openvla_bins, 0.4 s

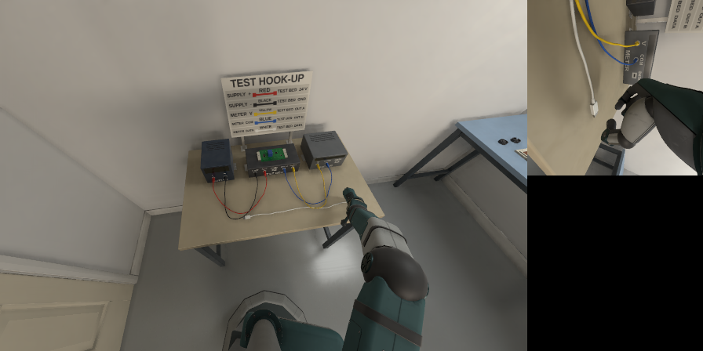R 458 114 877, 70 22 68, -29 -78 55, 14, tips 18 27 106, 17 67 108, 6 44 75. Base. Head 100 56. Camera 832, 0 -57 -82

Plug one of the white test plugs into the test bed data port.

126 127 133 129 128 128 37 128 128 128 128 128 128 128 128 128 128 128 128 128 128
